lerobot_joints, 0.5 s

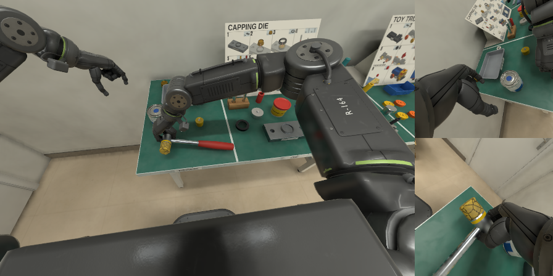R joints 97 14 -106 100 99 -47 -9, 416 93 52, -1 -15 -99, -2 99 -15, 13, tips 13 29 102, 18 54 104, 2 55 104, -8 37 47, -18 35 43. L joints 92 61 -76 100 97 -69 -5, 540 232 202, 0 0 -100, -71 71 0, 38, tips 13 -4 105, 13 -74 106, 5 -36 63, -8 -34 56, -17 -33 50. Torso joints 579. Base. Camera 124 -8 486, 54 -7 -84, -13 -99 0
{"right_j1.pos": 96.5, "right_j2.pos": 13.5, "right_j3.pos": -105.7, "right_j4.pos": 99.6, "right_j5.pos": 98.8, "right_j6.pos": -47.1, "right_j7.pos": -8.9, "right_grip.pos": 16, "right_thumb_x.pos": 12.8, "right_thumb_y.pos": 28.9, "right_thumb_z.pos": 101.7, "right_index_x.pos": 17.9, "right_index_y.pos": 54.2, "right_index_z.pos": 103.7, "right_middle_x.pos": 2.4, "right_middle_y.pos": 54.5, "right_middle_z.pos": 103.7, "right_ring_x.pos": -8.0, "right_ring_y.pos": 36.9, "right_ring_z.pos": 47.0, "right_little_x.pos": -18.1, "right_little_y.pos": 35.0, "right_little_z.pos": 43.1, "left_j1.pos": 91.7, "left_j2.pos": 61.0, "left_j3.pos": -75.6, "left_j4.pos": 100.4, "left_j5.pos": 96.7, "left_j6.pos": -68.7, "left_j7.pos": -5.2, "left_grip.pos": 47, "left_thumb_x.pos": 12.8, "left_thumb_y.pos": -4.4, "left_thumb_z.pos": 104.7, "left_index_x.pos": 13.1, "left_index_y.pos": -73.8, "left_index_z.pos": 105.5, "left_middle_x.pos": 5.2, "left_middle_y.pos": -36.4, "left_middle_z.pos": 62.9, "left_ring_x.pos": -8.3, "left_ring_y.pos": -34.0, "left_ring_z.pos": 55.8, "left_little_x.pos": -17.5, "left_little_y.pos": -32.7, "left_little_z.pos": 50.2, "t1.pos": 578.8, "forward.pos": 0.0, "left.pos": 0.0, "turn_left.pos": 0.0}

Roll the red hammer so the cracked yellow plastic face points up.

{"right_j1.pos": 98.0, "right_j2.pos": 12.9, "right_j3.pos": -108.4, "right_j4.pos": 102.9, "right_j5.pos": 91.8, "right_j6.pos": -44.3, "right_j7.pos": -1.8, "right_grip.pos": 0, "right_thumb_x.pos": 16.0, "right_thumb_y.pos": 59.1, "right_thumb_z.pos": 85.7, "right_index_x.pos": 17.3, "right_index_y.pos": 38.9, "right_index_z.pos": 97.5, "right_middle_x.pos": 4.3, "right_middle_y.pos": 37.3, "right_middle_z.pos": 93.7, "right_ring_x.pos": -8.3, "right_ring_y.pos": 36.1, "right_ring_z.pos": 46.9, "right_little_x.pos": -17.8, "right_little_y.pos": 35.0, "right_little_z.pos": 43.2, "left_j1.pos": 91.8, "left_j2.pos": 61.0, "left_j3.pos": -75.5, "left_j4.pos": 100.5, "left_j5.pos": 96.7, "left_j6.pos": -68.7, "left_j7.pos": -5.1, "left_grip.pos": 47, "left_thumb_x.pos": 12.8, "left_thumb_y.pos": -4.2, "left_thumb_z.pos": 104.7, "left_index_x.pos": 13.0, "left_index_y.pos": -74.0, "left_index_z.pos": 105.5, "left_middle_x.pos": 5.2, "left_middle_y.pos": -36.7, "left_middle_z.pos": 63.3, "left_ring_x.pos": -8.4, "left_ring_y.pos": -34.4, "left_ring_z.pos": 55.5, "left_little_x.pos": -17.8, "left_little_y.pos": -32.8, "left_little_z.pos": 49.4, "t1.pos": 578.5, "forward.pos": 0.1, "left.pos": -0.1, "turn_left.pos": 0.0}
